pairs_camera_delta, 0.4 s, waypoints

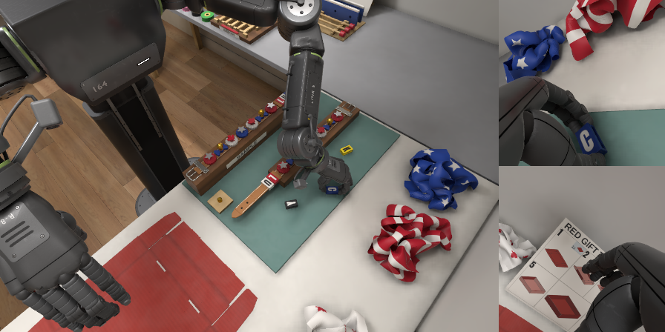R -168 112 333, 9 55 83, 67 59 -46, 81, tips 13 -10 103, 18 89 104, 3 89 105, -11 90 102, -24 88 86. L 217 61 781, 10 55 83, -99 -3 13, 27, tips 13 -19 104, 20 -59 105, 5 -58 105, -9 -34 52, -18 -33 47. Base. Camera 723, -9 -55 -83

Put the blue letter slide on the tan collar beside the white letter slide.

R: position x=+0 y=+0 z=+0 | L: position x=-6 y=-32 z=-48 grip=-15 thumb thumb_x=+0 thumb_y=-12 thumb_z=-2 index index_x=+0 index_y=+5 index_z=-1 middle middle_x=+0 middle_y=+7 middle_z=-2 ring ring_x=+0 ring_y=+0 ring_z=-3 little little_x=+0 little_y=+0 little_z=-3 | base forward=+0 left=+0 turn_left=+0.0
